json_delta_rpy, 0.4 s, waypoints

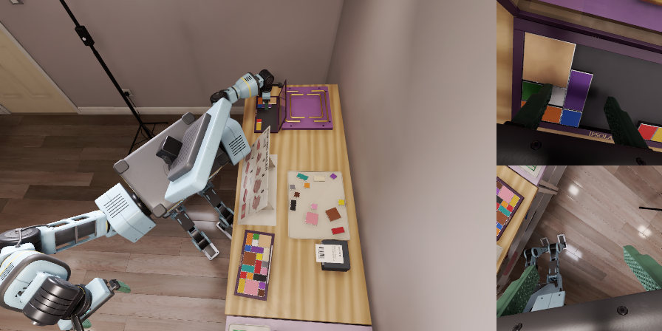R 358 -398 530, 0 0 -100, 0 -100 0, 110. L -167 731 37, 0 0 -100, 68 -73 0, 68. Base. Camera 690 -109 1310, -41 30 -86, 69 72 -7

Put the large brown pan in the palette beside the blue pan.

{"right": {"position": {"x": 0.1, "y": -0.2, "z": -0.1}}, "left": {"position": {"x": 110.7, "y": -51.2, "z": 93.4}, "rotation": {"roll": -0.1, "pitch": -0.1, "yaw": 1.5}}}
